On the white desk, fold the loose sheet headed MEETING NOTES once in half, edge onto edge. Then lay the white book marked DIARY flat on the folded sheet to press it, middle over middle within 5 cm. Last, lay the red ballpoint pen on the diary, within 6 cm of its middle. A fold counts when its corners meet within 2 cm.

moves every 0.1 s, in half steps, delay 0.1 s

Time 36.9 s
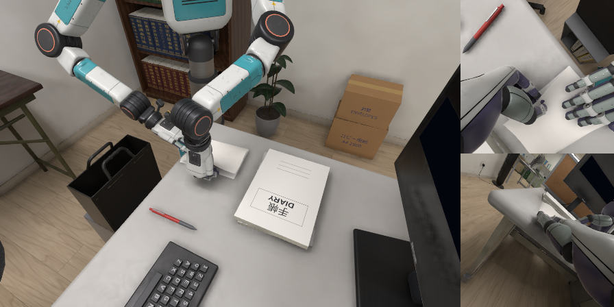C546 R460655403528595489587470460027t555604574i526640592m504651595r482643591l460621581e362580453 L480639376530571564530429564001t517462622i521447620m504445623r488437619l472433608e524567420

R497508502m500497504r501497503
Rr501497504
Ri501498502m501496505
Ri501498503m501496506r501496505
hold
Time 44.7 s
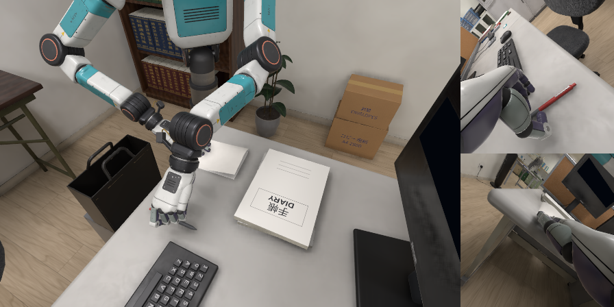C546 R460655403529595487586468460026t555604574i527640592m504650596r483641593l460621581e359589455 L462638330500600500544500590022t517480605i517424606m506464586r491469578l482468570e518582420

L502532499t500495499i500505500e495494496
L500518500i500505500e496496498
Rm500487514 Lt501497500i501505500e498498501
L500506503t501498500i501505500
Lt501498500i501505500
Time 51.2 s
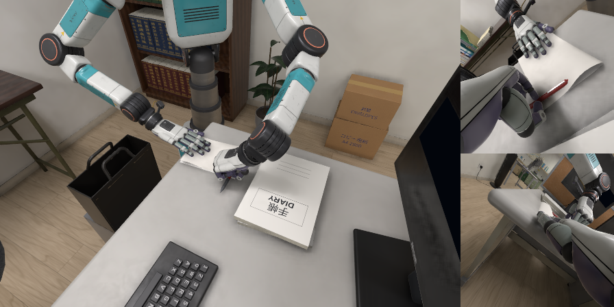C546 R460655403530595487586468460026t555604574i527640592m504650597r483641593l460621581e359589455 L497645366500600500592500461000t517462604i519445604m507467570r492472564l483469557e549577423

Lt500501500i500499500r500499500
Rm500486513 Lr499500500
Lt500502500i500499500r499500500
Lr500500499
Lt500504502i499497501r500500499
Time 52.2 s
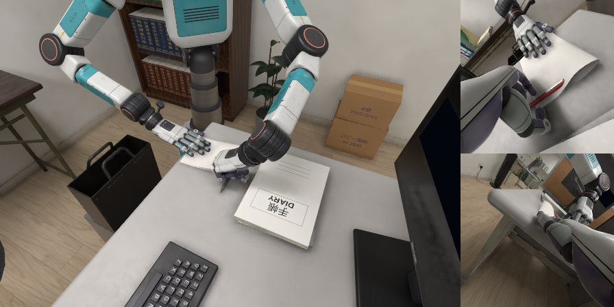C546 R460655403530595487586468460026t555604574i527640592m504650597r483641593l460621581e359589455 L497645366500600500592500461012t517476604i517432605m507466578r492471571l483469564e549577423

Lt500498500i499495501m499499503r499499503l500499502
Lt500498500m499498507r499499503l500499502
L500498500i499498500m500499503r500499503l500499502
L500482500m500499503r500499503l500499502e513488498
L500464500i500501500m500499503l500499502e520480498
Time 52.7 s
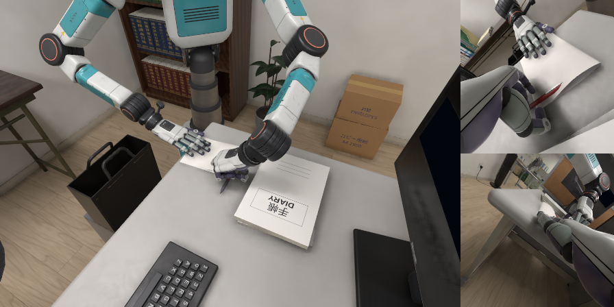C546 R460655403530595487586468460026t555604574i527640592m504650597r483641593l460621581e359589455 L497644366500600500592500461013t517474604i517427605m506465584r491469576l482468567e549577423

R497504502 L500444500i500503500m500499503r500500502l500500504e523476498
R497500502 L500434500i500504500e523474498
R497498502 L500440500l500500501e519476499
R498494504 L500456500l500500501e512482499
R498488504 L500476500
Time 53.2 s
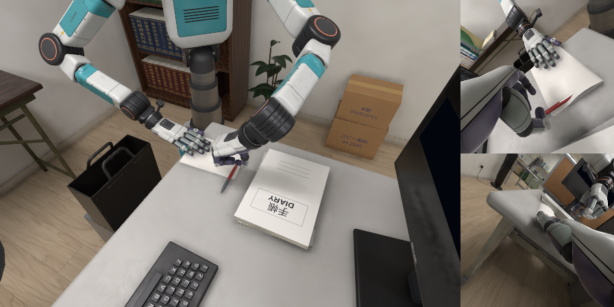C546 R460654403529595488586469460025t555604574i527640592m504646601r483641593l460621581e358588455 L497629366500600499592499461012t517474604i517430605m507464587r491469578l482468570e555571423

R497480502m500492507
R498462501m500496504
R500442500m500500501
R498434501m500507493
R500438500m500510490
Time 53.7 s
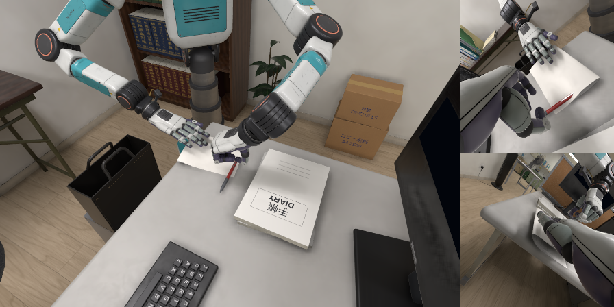C546 R459643404527596489587471460021t555604574i527640592m504640608r483641593l460620581e356586456 L497628366500600500592500461012t517474604i517431605m507464587r491469579l482468571e556569422

R501464502m500508491
R501488502m500505494
Rm500502498
L500498500
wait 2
Rt503498501i499499502l500500499
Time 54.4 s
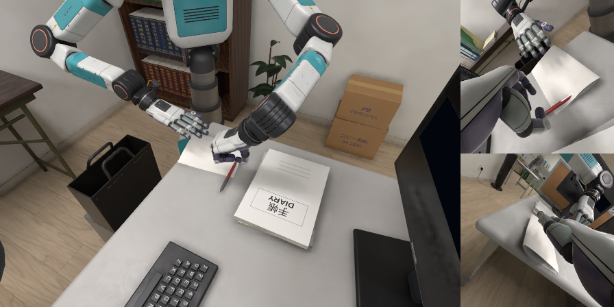C546 R459637404527596489587471460026t555604574i527640592m504650597r483641593l460620581e354583455 L497628366500600500592500461012t517474604i517431605m507464587r491469579l482468571e556569422

Rt519481511i498491510m500494506r500498502l500500499
Rt521454529i496479519m500484514r501490511l502497504
Rt500427542i495471521m500470520r503480518l505493509
Rt458413538i496473516m500470517r504471521l508488513
Rt446431521m500474511r503478514l508487512
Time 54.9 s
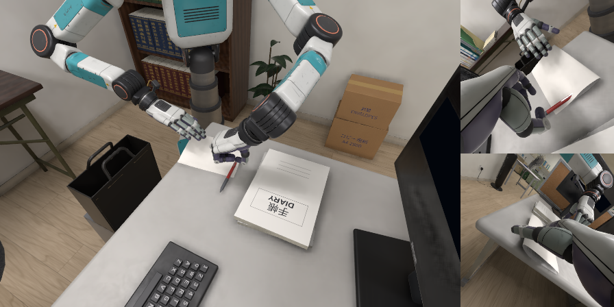C546 R459637404527596489587471460059t571547611i522615614m504627615r485627607l464616587e354583455 L497628366500600500592500461012t517474604i517431605m507464587r491469579l482468571e556569422

Rt454460504m500483505
Rt477482497r501492504l503495504
Rt490491498l502496503
Rt496500498i500496501m500496500r500492502l502495503 L504492499500496500500t500504501i500496500
Rt499505499i500493502m500493500r500491500l501494504 L513480494501490502500t499507502i499493500
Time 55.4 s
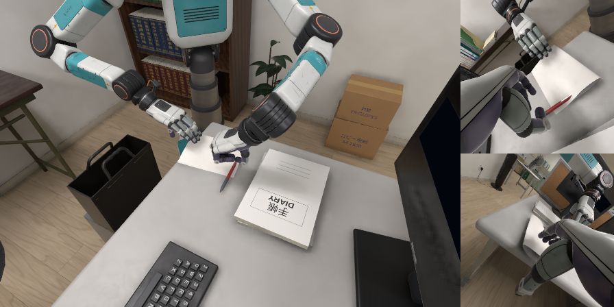C546 R459637404527596489587471460093t516491623i521604619m504605623r487606619l471603598e354583455 L497627366500600500592500462012t517474604i517430605m507464587r491469579l482468571e556569422

Rt500509499i500491503m500490500r500489500l501493504 L525476487501482502500t499510503i499490501
Rt500510500i500491503m500489501r500490499l500494503 L536482482503474500500t498511506i498491506
Rt500511499i500491502m500489500r500490500l501493503 L544490479503470500500t499511510i499489511
Rt500511500i500493501m500489500r500490500l500492503 L546494475503468500500t499510512i499490514
R500488500t500510500i500493501m500489500r500489500l500492503 L547498477504468499500t498510510i500492510
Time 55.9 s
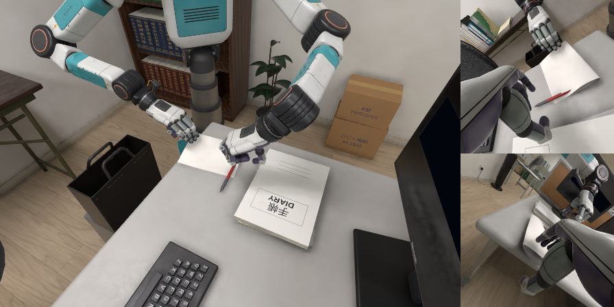C546 R459637404527596489587471460070t515505622i521590622m505590623r487589620l472592603e354583455 L506623361499600502599501483035t515489613i515415614m507464587r491469579l482468571e561568425

R500470500t500508500i500492500m499490500r500490500l500492502 L546498478503468500500t499510506i500493504
R505452497499500498500t500506500m499495500r500496500l501492502 L546498478503468500500t501511503i501490499
R515436487498500497500t500505500i500496500m500496500r500497500l500498501 L546498478503468500500t501512501i500489497e520492511
R530442474498500494500t500501500i500496500l500501500 L544498476503468500500t502510500i500491497e520490511
R546462461496500491500t500503499i500493500m500496499l500499500 L544498476503468500500t500506500
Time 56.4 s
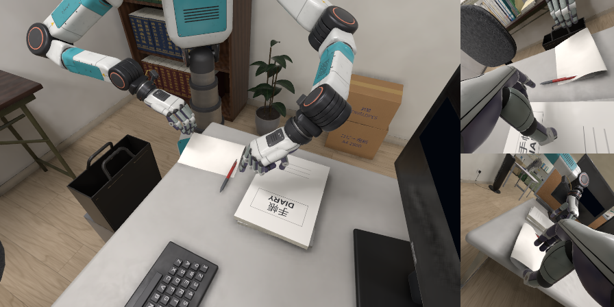C546 R462625401529595488586469460048t515516622i521581623m504578623r487579620l472582606e354581453 L519622355498600505599501515060t515506622i515400619m507464587r491469579l482468571e567567428

R556480454494500487500t500497500i500499500m500499500l501500500 L547500477503468500500
R559488452494500487500t499500500i500499500m500501500l500497501 L547498477503468500500
R558492450494502487500t500507499i500496500m500499500e558556474 L546498478503468500500
R558492450492502486500t501519496i500489499m500495499e557550477 L546496478503468500500
R557492453492500486500t500500501i500501500m500501500e557542473 L546496478503468500500
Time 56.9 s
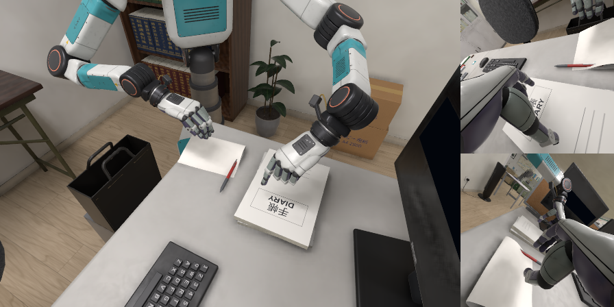C546 R478620388539590483582457461040t515520621i521575623m504576623r487578620l472580607e366595444 L531622348495600507590501544066t515511622i515396618m507464587r491469579l482468571e571566431

R556494451494500487500t500494501e554536469 L546498478503468500500
R558494450494502487500t499490502e556532468 L546500478502468499500
R558492450492502486500e556526468 L547498477502468499500
R557492453492500486500 L546496478503468500500
R557494453494502487500 L544498476504468499500
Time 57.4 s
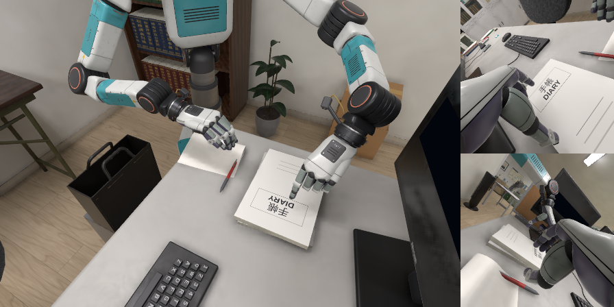C546 R495618374550583477575445464045t515518622i521577623m504578623r487578620l472580607e382605435 L544622342492599508571500570066t515511622i515396618m507464587r491469579l482468571e574564432

R556494451492502489500 L544498476503468500500
R556494451492500489500 L546498478503468500500
R551494457494500487500 L542498480503470500500
R541496464496502491500 L530498484502476499500
R526496477497502495500 L519498492502486499500
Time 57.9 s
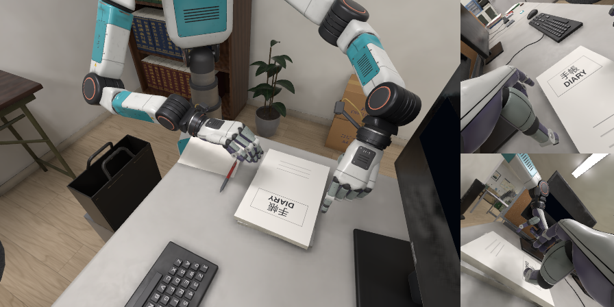C546 R510617360559576472568435467045t515518622i521577623m504578623r487578620l472580607e397608425 L556622336489599509548497588066t515511622i515396618m507464587r491469579l482468571e574562431

L508498497500494500500
R500498500499500498500
hold
R500500500
hold
hold
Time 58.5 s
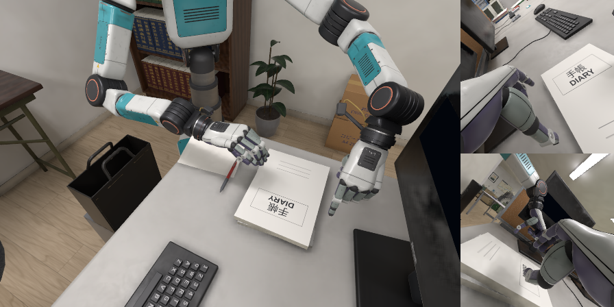C546 R513617358560574471567433468045t515518622i521577623m504578623r487578620l472580607e400608423 L558621335489599508543497590066t515511622i515396618m507464587r491469579l482468571e574562431

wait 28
R500502500 L500502500
R500518500 L498518501
R500536500 L495534503
R500546500 L495546503
R500546500 L497550502e484516494
R500542500 L497546502
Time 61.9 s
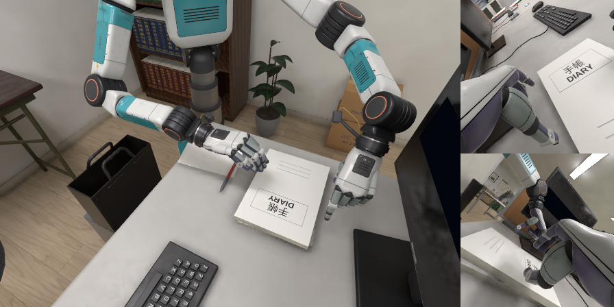C546 R513624358560574471567433468045t515518622i521577623m504578623r487578620l472580607e399607422 L557628335489599508544497590066t515511622i515396618m507464587r491469579l482468571e572565431

R500538500 L498534501
R500530503 L500528500
R500522503 L500522500
R500510500
hold
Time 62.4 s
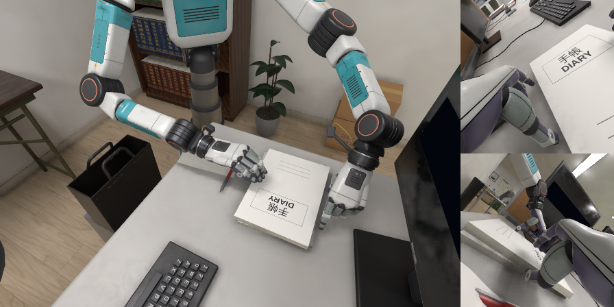C546 R513633358560574471567433468045t515518622i521577623m504578623r487578620l472580607e398605420 L557638335489599509544497590066t515511622i515396618m507464587r491469579l482468571e567569429

hold
hold
L500500500
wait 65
R504500499 L495498503
R513500494 L486498508
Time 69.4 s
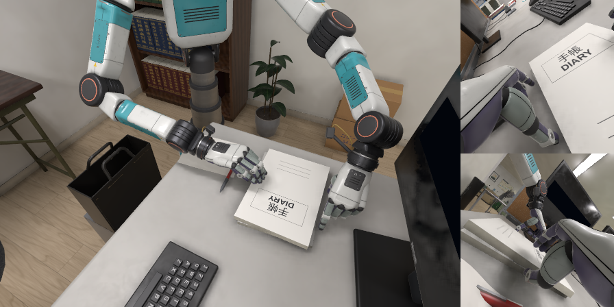C546 R513634358560574471567433468045t515518622i521577623m504578623r487578620l472580607e398605420 L557639335489599508543497590066t515511622i515396618m507464587r491469579l482468571e567569429

R520500491 L479498512
R524502488 L478498513
R520500491 L479498512
R517502493t500503500 L480498509t504500500i503501501
Rt499505499 Lt507500500i505501501
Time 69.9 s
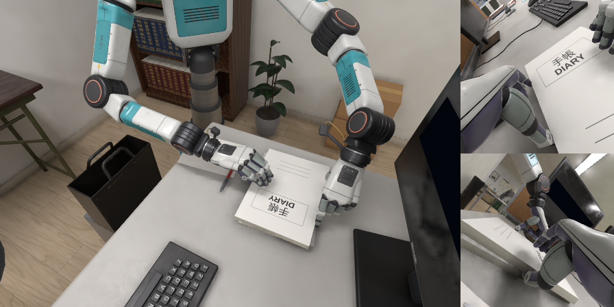C546 R517634356560575471568434468049t515513622i521577623m504578623r487578620l472580607e402606418 L554638338490599508543497590065t509510622i511396617m507464587r491469579l482468571e571569433

R510504498t499507499 L481502504t509501500i506502502
R510498498t499508499 L481500504t511502500i507503502
R513488498t498508499 L481494504t512502500i508504502
R515474497t498510499 L480486507t514502500i509504502
R514460495t498512498 L480478507t515502501i510504502
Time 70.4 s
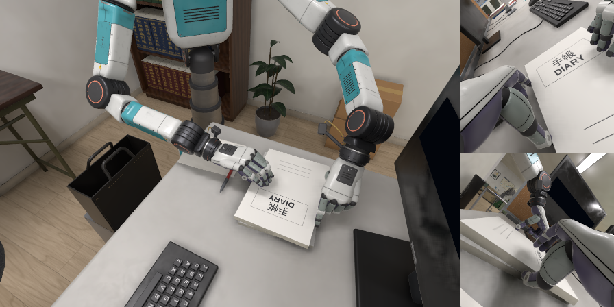C546 R517633356558576472569435467052t516510623i521577623m504578623r487578620l472580607e404607419 L553637338490599508542497591064t508509621i511396617m507464587r491469579l482468571e572569433

R512448496t498516497 L480468507t516502501i510504502
R512444496t498520496 L479460505t516501501i510505503
R514452495t498522496 L477464506t517501500i510507503
R514468495t498524495 L477482506t517501500i510509503
Rt498526494 Lt518500500i510510504
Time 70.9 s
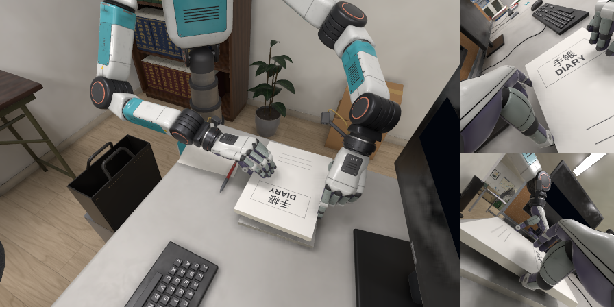C546 R518624356558576472569435467056t516507624i521577623m504578623r487578620l472580607e405608420 L554629338490599507542497591065t511510622i513397618m507464587r491469579l482468571e575565435

Rt498527493 Lt518499500i511510504
Rt499529492 Lt518499500i510512504
Rt499530491 Lt519499500i511512503
R513486494 Li511512503
Rt498528491 Lt519498500
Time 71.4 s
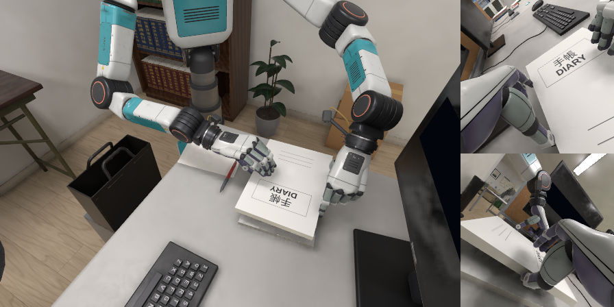C546 R517623356558577472569436467052t516510623i521577623m504578623r487578620l472580607e405608421 L554628338490599507541497591065t512512621i514399619m507464587r491469579l482468571e575565435

Rt498527491 Lt519497500
Rt498527491 Lt520497500i512511503
Lt520496500
Rt499527491
Lt520496500i512512503
Rt499528491
Lt520496500
Rt500529490 Lt521496500i513512503
Lt521495500
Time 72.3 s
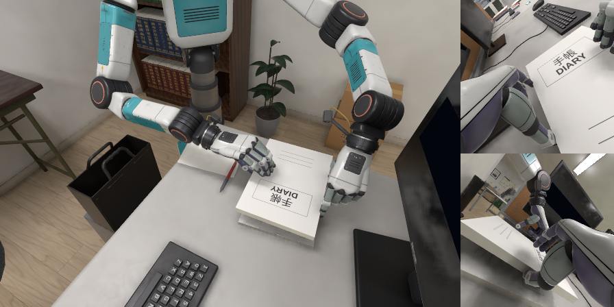C546 R517623356558577472569436467048t514515622i521577623m504578623r487578620l472580607e404608421 L555628337490599507541498591065t514511622i516399619m507464587r491469579l482468571e576565435

Rt500530490
hold
Rt500530490
hold
Rt501531489 Lt521495500
R513486498 L462502512
R498486514497504492500t501532489 L444502525502510503500
R480484531497506492500 L424502538502514503500
R468484545494508492500 L410502549502516503500
R458486549494510492500 L399504554502516503500t521494500
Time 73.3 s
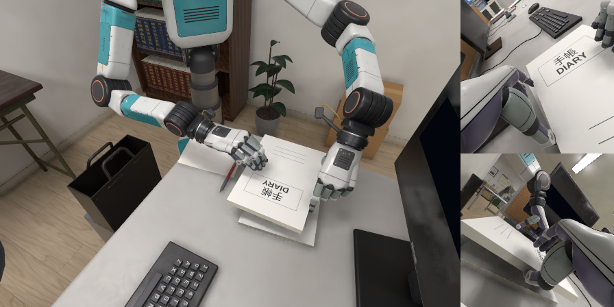C546 R511623362557577471568436464047t515516622i521577623m504578623r487578620l472580607e401610427 L548628341490599507544498590064t514511622i516399619m507464587r491469579l482468571e578566437

R453488552494512492500t501531490 L395504559504516502500i511512503e512504514
R453488552494512492500 L395502559504518502500t522494500e507502510
R453490552495510493500 L396504561502518503500e503506508
R453490552494510495500 L397504562503516505500i510512503e500508507
R452490550494512495500t501532490 L397504562503516505500e497510502
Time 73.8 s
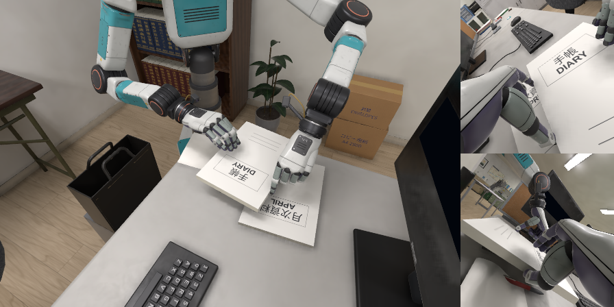C546 R494622379553577465564436457047t514516622i521577623m504578623r487578620l472580607e390613452 L529629354492599509554497584064t514510622i517399619m507464587r491469579l482468571e581566441

R454488549495512493500 L397502562502516503500i509512503
R454490549494510492500 L398502564502514503500
R451490549493510493500t502532491 L398502567502514503500t523494500
R451492549494512495500t502531491 L398502567504516502500
R454496547494512495500 L401504564505516504500i508512503
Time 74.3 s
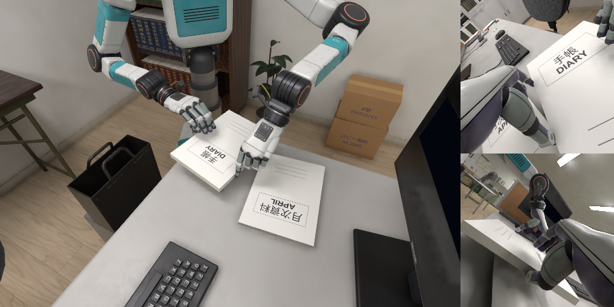C546 R477622396550577459559436451047t513515622i521577623m504578623r487578620l472580607e379606478 L508629367493599509563497578064t514510622i517399619m507464587r491469579l482468571e580568442

R460508538494510495500 L410516560503512505500
R471520528494506495500t503532491 L425530553502510503500
R488528511494504495500 L446538538
R503528498t503531492 L466538528
R510514490 L474524523i507511503
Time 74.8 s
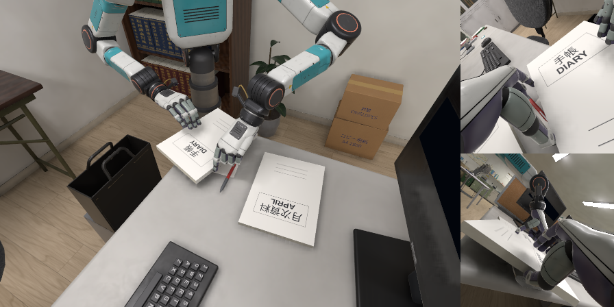C546 R467628406547577456556436447048t513515622i521577623m504578623r487578620l472580607e373594495 L496636375493599510568497573064t514511622i517400619m507464587r491469579l482468571e576574441

R509500484 L474508518
R509492484t503532492 L473500517
Lt523493500i507511503
Rt504532491 L475498520
Rt504533491 L478500518t522493500
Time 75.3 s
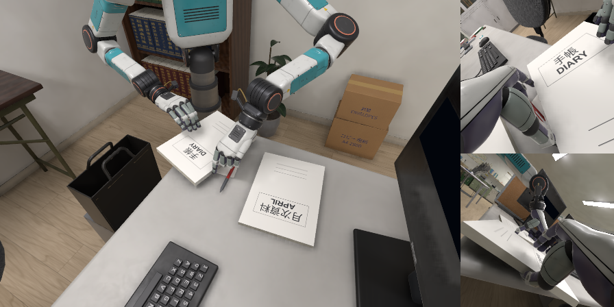C546 R466630406546577456555436447050t513513623i521577623m504578623r487578620l472580607e373594495 L495638375493599510568497573064t514511622i517400619m507464587r491469579l482468571e575575441

L480500517i506511503
Rt504533491
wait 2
Rt504534491
Li506511503
Rt503534490
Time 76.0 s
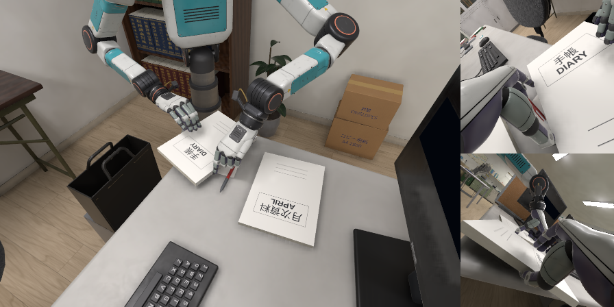C546 R467630406546577456556436447049t515513623i521577623m504578623r487578620l472580607e373594495 L495638375493599510568497573064t513510621i516400620m507464587r491469579l482468571e575575441

Rt503534490
hold
R510498486t503534490 L477502519i505510502e497500495
R509506484494498495500t503534490 L478508518502500503500
R510512483 L478512518
R511514485 L477512516
R512510486 L478510518
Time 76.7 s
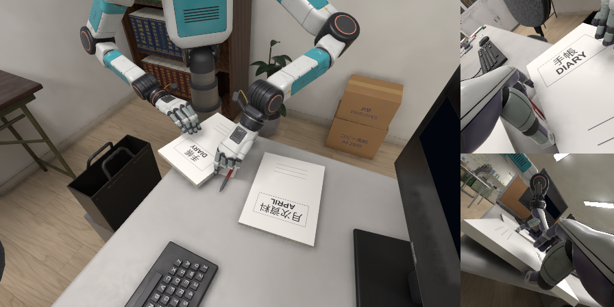C546 R466633405547577457556436447048t515515622i521577623m504578623r487578620l472580607e372595493 L496639375493599510568497573063t513510621i515401619m507464587r491469579l482468571e576575441

R512504486 L478512518
R506500491 L485512510
R499494498 L498506497502500503500i507510503
R491490509 L504498492
R484490516t504525492 L504492492t519494500
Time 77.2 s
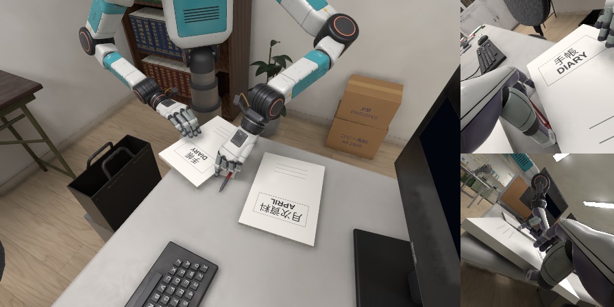C546 R466636406547576456556435448041t514522621i521577623m504578623r487578620l472580607e371594492 L497641374493599511569497573060t517509622i518405621m507464587r491469579l482468571e575575441

R471488508t504516495 L503480493t515495500i503502500
R458484493t503507498 L503468493i497492498
R449478472t502500501 L505452494t506499500i495487497
R440474456t499484505 L508436494t494503501i494488497
R454478462t498478506 L507444495t486505500
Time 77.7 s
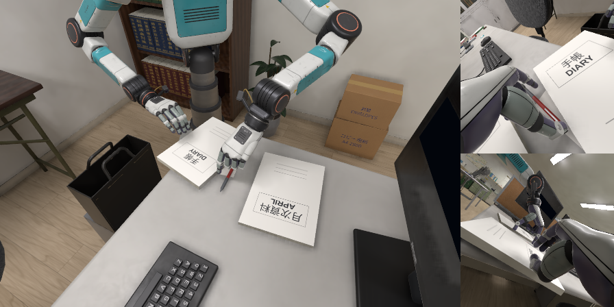C546 R456632405549575455555433449020t518542616i521577623m504578623r487578620l472580607e363586490 L498634372492599511569497573056t535504622i519403621m507464587r491469579l482468571e577572440

R480490482t497480504 L502474499t486505500
R496496501t498488502 L498494501t487503499
L496498505
L500500503
R502500499 L504502499
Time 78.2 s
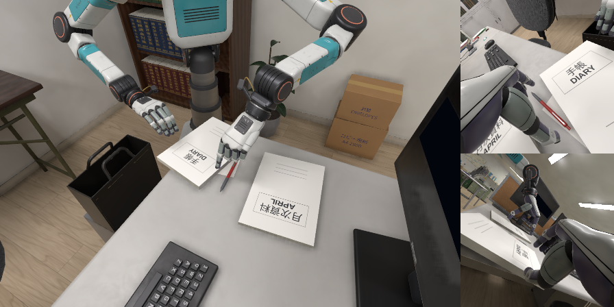C546 R450629400549575454554433449044t515518622i521577623m504578623r487578620l472580607e357582485 L498627371492599511569497573065t516510622i516397619m507464587r491469579l482468571e578569439

R500500500 Lt500499500
R487494492 L500498497500506500500t500495500i500503501
R468488479 L495500493497516500500t500492500i499506502
R451484468 L492502489496526501500t500490500i499509502
R440480464 L492504489496532501500t500490499i499510502
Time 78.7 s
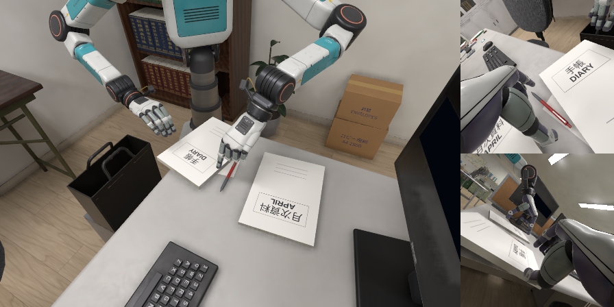C546 R447628398549575455555433449045t515518622i521577623m504578623r487578620l472580607e355579482 L499627371493599511572498569059t515505622i516400620m507464587r491469579l482468571e577569439

R439478462 L494502487496532501500t500490495i500509498
R440478459 L495502486497532500500t500489488i500509493e480496478
R444478461 L494504487497532500500t500491487i500509488e477496477
R450480467 L494504487494532499500t501490489i501509486
R466488480e486464473 L495504489494532499500t501491493i502510490
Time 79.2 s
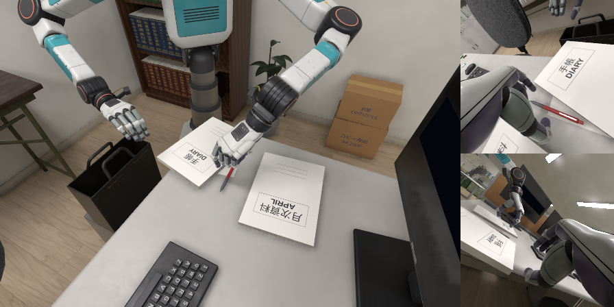C546 R430622387549575455555433449045t515518622i521577623m504578623r487578620l472580607e345564471 L497629367496599510590500544034t516488612i515416615m507464587r491469579l482468571e572569433

R487494492e494484487 L495502489496532501500t501490496i502510496
Re499496498 L495502489496532501500t500495499i500504500
L495502489497532500500t501493498i501506498m500501498r500500498l501500499
L495504489496532498500t500500499i500502499m499500500r500500499l501500500
L495504489494532499500t501498499i501504500
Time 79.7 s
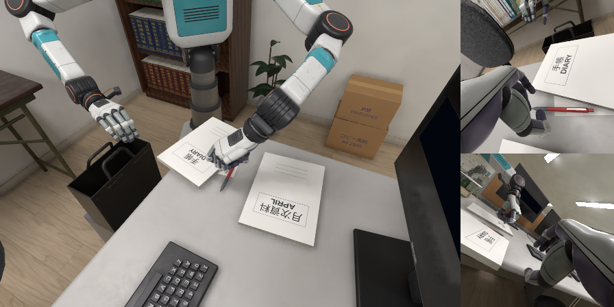C546 R426620384549575455555433449045t515518622i521577623m504578623r487578620l472580607e343558468 L496630363498600506599501514016t517476605i517427606m507464586r492469578l482468570e564570427

L495502489496532501500t500498499i500504499m500499500
L495504489497530500500t501489497i502512495m501501496r500501496l501500497
L494504487497530500500t500499500i500501500m500500501r499500500l500500501
L493502490494532499500t500497500i500503500m500501500r500500499l501500500
L493502490494530499500t500505502i499494503m500499502r500499501l500499502
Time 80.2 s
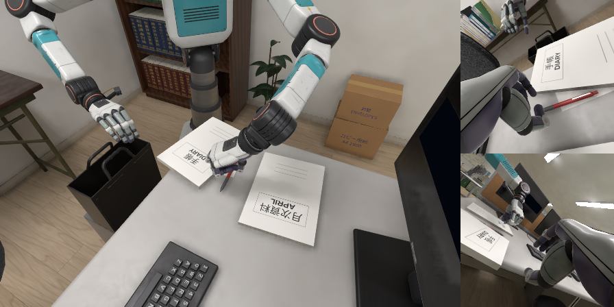C546 R426621384549575455555433449045t515518622i521577623m504578623r487578620l472580607e343558468 L494631360499600503599501483003t518469602i518437602m506465584r491469576l482468569e553569421

L496502491497526500500t500503501m500499501
L498502497497518500500
R500498503
L498498501500502500500
L499498498
